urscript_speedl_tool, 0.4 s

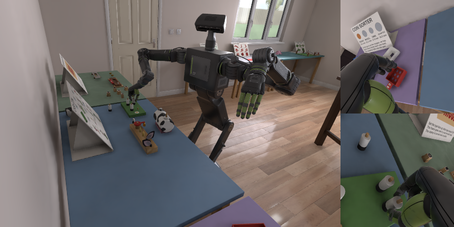R -238 590 1339, -2 100 -1, -95 -2 32, 11, tips 15 29 124, 15 65 125, 6 45 63, -10 42 56, -22 41 51. L 298 320 684, -4 100 -8, 47 9 88, 96, tips 15 12 123, 21 -106 124, 4 -106 125, -13 -107 122, -28 -104 102. Base. Camera 650, 3 46 89, 100 -6 0

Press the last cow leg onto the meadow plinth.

speedl(in_tool([0.000, 0.000, 0.000, 0.00, 0.00, 0.00]), a=5) # right
rq_move(200) # right
set_thumb([0.001, -0.015, 0.000]) # right
set_index([0.000, 0.014, 0.000]) # right
set_middle([0.000, -0.005, 0.022]) # right
set_ring([0.001, -0.003, 0.014]) # right
set_little([0.000, -0.004, 0.013]) # right
speedl(in_tool([0.000, 0.001, -0.001, 0.00, 0.00, 0.00]), a=5) # left
rq_move(0) # left
set_thumb([0.000, 0.000, 0.000]) # left
set_index([0.000, 0.000, 0.000]) # left
set_middle([0.000, 0.000, 0.000]) # left
set_ring([0.000, 0.000, 0.000]) # left
set_little([0.000, 0.000, 0.000]) # left
set_base([0.000, 0.000, 0.000])
